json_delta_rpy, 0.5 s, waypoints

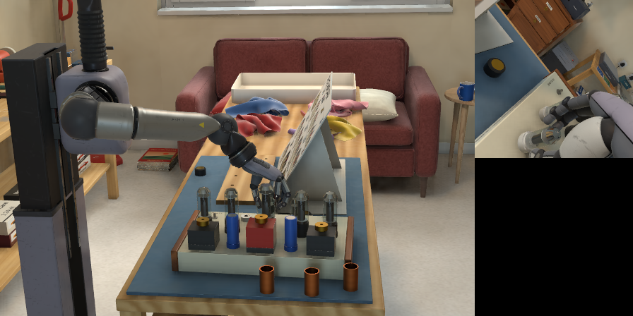R 525 -304 95, 2 -2 -100, 100 0 2, 29, tips 12 18 104, 20 60 105, 5 60 105, -8 35 51. Base. Camera 669 -1846 718, -13 94 -31, 99 13 -3

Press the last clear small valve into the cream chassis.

{"arm": {"position": {"x": -0.4, "y": 1.8, "z": 22.2}, "grip": 0.37, "thumb": {"thumb_x": 0.1, "thumb_y": -0.5, "thumb_z": 0.0}, "index": {"index_x": -0.2, "index_y": 0.5, "index_z": 0.0}, "middle": {"middle_x": 0.5, "middle_y": -0.1, "middle_z": 0.0}, "ring": {"ring_x": 0.0, "ring_y": -1.1, "ring_z": 3.0}}, "base": {"forward": 0.1, "left": 0.0, "turn_left": 0.0}}
